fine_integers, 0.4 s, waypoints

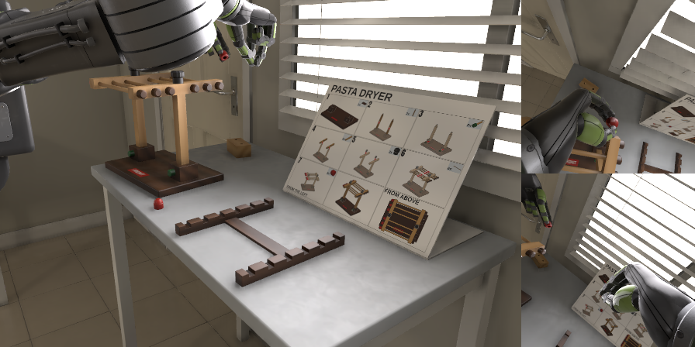R 501 -195 338, 33 22 -92, 90 21 38, 0, tips 15 46 123, 23 51 126, 5 48 124, -10 43 56, -22 42 51. L 627 130 330, -7 -75 -66, -68 -45 58, 13, tips 15 -33 124, 24 -61 125, 7 -60 125, -10 -43 56, -22 -42 51. Base. Camera 0 -915 401, 56 77 -33, 81 -59 0
50074,-19467,33753,18100,23364,5881,0,1493,4614,12284,2320,5108,12566,473,4850,12411,-1021,4346,5592,-2183,4198,5124,62675,12990,33004,21370,-8769,3126,1286,1486,-3259,12380,2361,-6105,12520,677,-5985,12529,-1002,-4292,5588,-2202,-4158,5074,0,0,0

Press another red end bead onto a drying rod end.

49286,-11483,35393,23152,22825,8394,0,1726,6100,11614,2130,4077,12128,525,4147,12009,-1070,4294,5662,-2141,4200,5140,58134,22217,33588,19941,-7399,3634,0,1608,-4789,11870,2185,-5212,12210,648,-5184,12195,-1014,-4315,5580,-2171,-4157,5066,-29,-38,-1
